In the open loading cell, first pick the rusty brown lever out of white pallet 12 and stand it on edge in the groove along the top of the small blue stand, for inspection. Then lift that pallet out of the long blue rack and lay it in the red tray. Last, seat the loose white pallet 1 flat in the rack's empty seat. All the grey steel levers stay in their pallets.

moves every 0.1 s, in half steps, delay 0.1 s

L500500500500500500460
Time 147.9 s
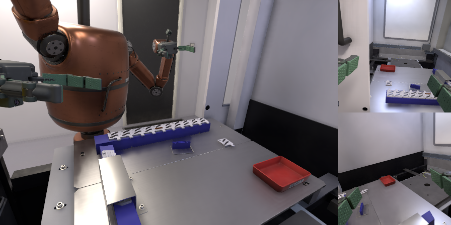C521 R462521330600507498499488401138e412434355 L514508468543507410411517459138e480578572

L499504494498500500460
L498510486494502501460
L495526468487502504460
L493544448477504506460
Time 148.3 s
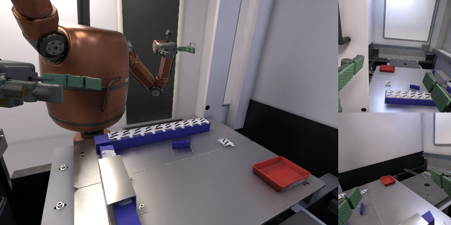C521 R462521330600507498499488401138e412434355 L514509467543506410410516459119e479579571

L492562426467506510461
L489574411460508513500
L488580405456508517500
L488580403457508521500
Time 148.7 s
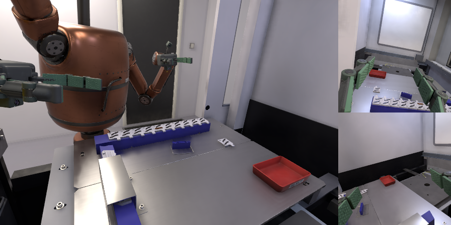C521 R462521330600507498499488401138e412434355 L513519455539491408408504460082e463592562

L487576407458510525500
L488572413460512527500
L489568421461512531500
L492564426465510532500
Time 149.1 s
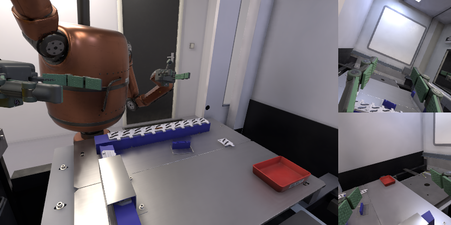C521 R462521330600507498499488401138e412434355 L511531440536475410407482468075e443601552

L495550444472508529500
L496532466
hold
hold
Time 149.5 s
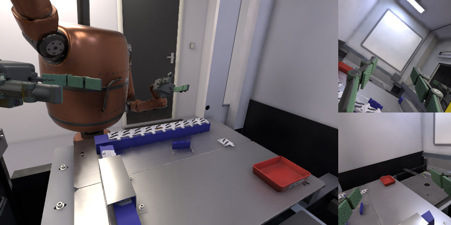C521 R462521330600507498499488401138e412434355 L510538431536467413410464476075e435603545

hold
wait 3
L498498502
hold
hold
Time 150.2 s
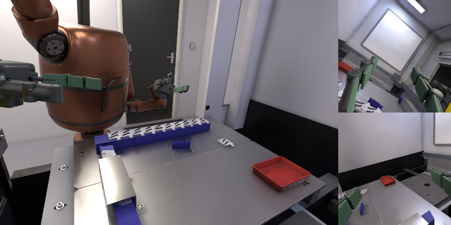C521 R462521330600507498499488401138e412434355 L510539431536467413410464476075e435603545

L500498502
hold
hold
hold
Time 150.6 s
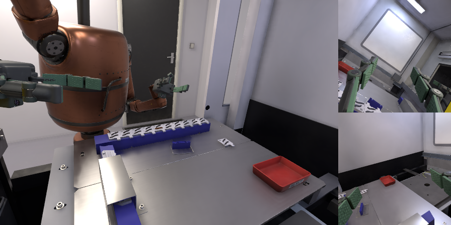C521 R462521330600507498499488401138e412434355 L510538431536467413410464476075e435603545

hold
Le514496514
Le527494528
L500500500500500500460e539490540
L498508490493504509460e514498510
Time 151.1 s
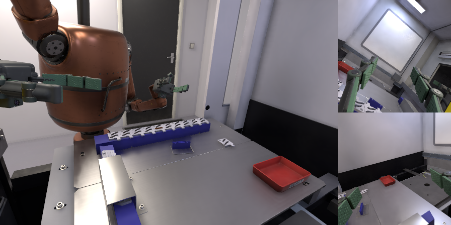C521 R462521330600507498499488401138e412434355 L510538431536467413410464476075e437603547

L496522474485508521460e467508463
L493532461479512532462e438514431
L491534457478514538500e435512428
L492528463479516542500e459506450
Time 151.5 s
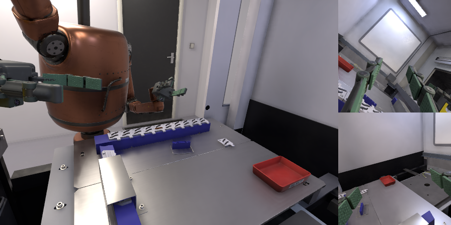C521 R462521330600507498499488401138e412434355 L509542427536464414414452483051e435603545

L493526471483516543500e482502477
L494518479485518545500e511500502
L493514483487518545500e532496523
L496510488489518544500e558492545
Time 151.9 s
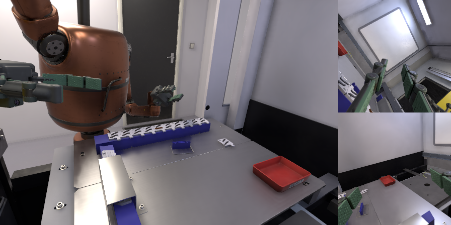C521 R462521330600507498499488401138e412434355 L508546421537465414430429499034e431604539

L497508492491520544500e579486562
L498504498491520544500e602476576
L498500500493522544500
L498500500495522545500e627454582
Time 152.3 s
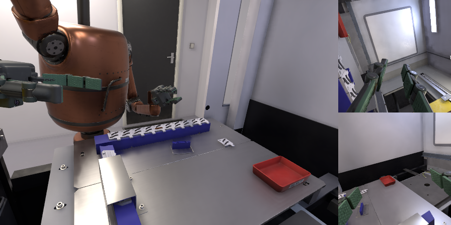C521 R462521330600507498499488401138e412434355 L507547420535469412447416509034e441602546

L498502502497520545500e622448573
L498500502497518545500
L498500502497518545500
L498498500498518547500
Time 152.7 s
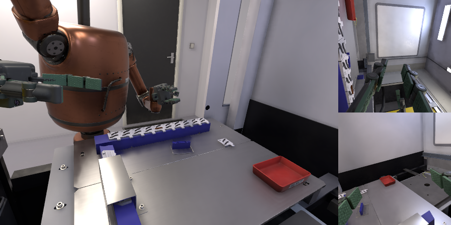C521 R462521330600507498499488401138e412434355 L507547421532476408476404516034e464593561

L498500498498516547500e579444536
L495500497500514547500
L495502497500512549500
L495502495502512548500
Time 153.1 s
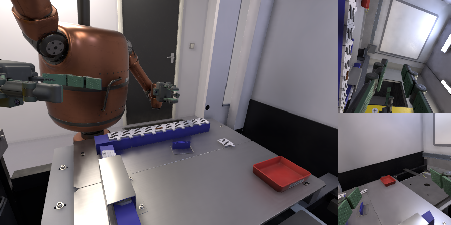C521 R462521330600507498499488401138e412434355 L506547420529483406500402518034e474586565

L495504493504510548500
L494502491506510548500
L494504489508506549500
L494502487510504549500
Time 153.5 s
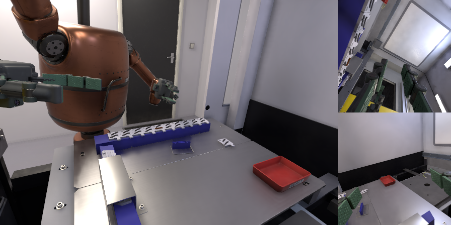C521 R462521330600507498499488401138e412434355 L505547419527492404528405515034e484577567

L493502485512502549500
L493504483514500546500
L492504479516498546500
L492504477520496545500
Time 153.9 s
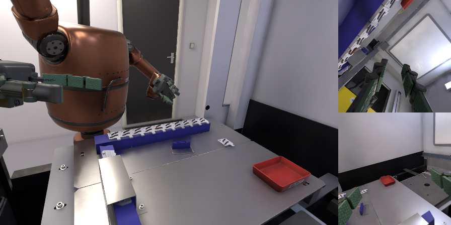C521 R462521330600507498499488401138e412434355 L504548416526506404554416509034e495568565

L494504477522496545500
L492504475526494544500
L491506473527492542500
L489504471529490540500
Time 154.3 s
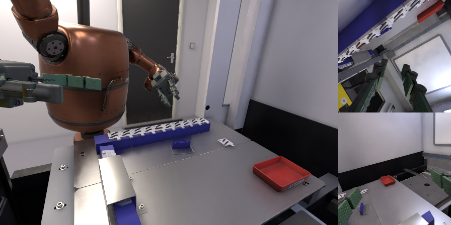C521 R462521330600507498499488401138e412434355 L503549412524524406573432502034e505559559

L489506471529488540500
L489504471527488540500
L491504471527486540500
L489504471525484540500
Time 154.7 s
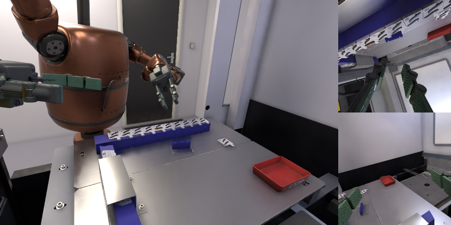C521 R462521330600507498499488401138e412434355 L502550407522544413587451498034e514549547

L489502469525480538500
L487502470523478539500
L487502470522476537500
L485502472520472535500
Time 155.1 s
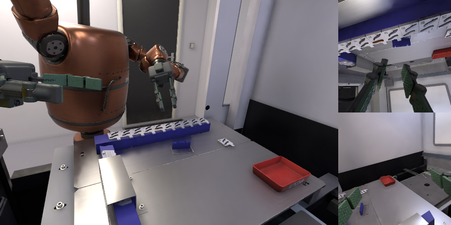C521 R462521330600507498499488401138e412434355 L500551402520560422596472502034e518541533

L485500472520470533500
L483500472517466532500
L482498475517464530500
L482498479514466524500
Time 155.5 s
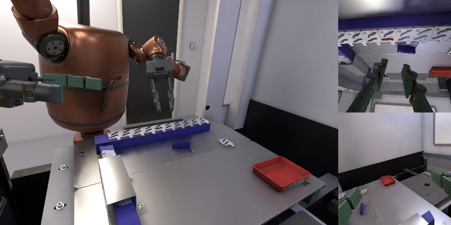C521 R462521330600507498499488401138e412434355 L497551397519572433598490517034e519537519

L485498482511468518500
L488498486506476513500
L492498491504482510500
L495498495503490506500
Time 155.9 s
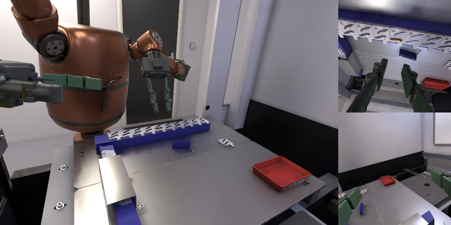C521 R462521330600507498499488401138e412434355 L495551394522578441594499533034e517535508

hold
hold
hold
hold
L498500502496500499500
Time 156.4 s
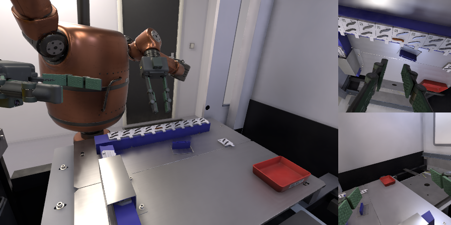C521 R462521330600507498499488401138e412434355 L495551394522579443593500536034e517534505

L496502503491500497500
L497508505483498493500
L495512507476498490500
L495518507467498487500
